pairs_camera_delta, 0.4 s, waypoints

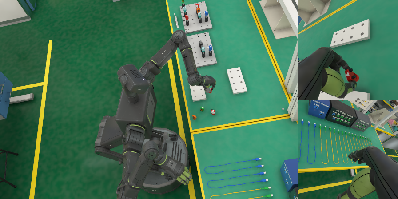R 141 348 1460, 19 53 83, 86 32 -40, 96, tips 15 -12 123, 21 106 124, 4 106 125, -13 107 122, -28 104 102. L 397 -65 1977, 18 53 83, -80 57 -18, 12, tips 15 -28 124, 15 -66 125, 7 -45 63, -10 -41 57, -22 -41 52. Camera 1750, -19 -53 -83

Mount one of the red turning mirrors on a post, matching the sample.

R: position x=-1 y=-1 z=+0 rotation rx=-0.1 ry=+0.1 rz=+0.0 | L: position x=-35 y=-85 z=+39 rotation rx=+3.8 ry=+11.2 rz=+17.1 grip=-12 thumb thumb_x=+1 thumb_y=-13 thumb_z=-3 index index_x=+2 index_y=+12 index_z=-3 middle middle_x=+0 middle_y=+0 middle_z=+0 ring ring_x=+0 ring_y=+0 ring_z=+0 little little_x=+0 little_y=+0 little_z=+0
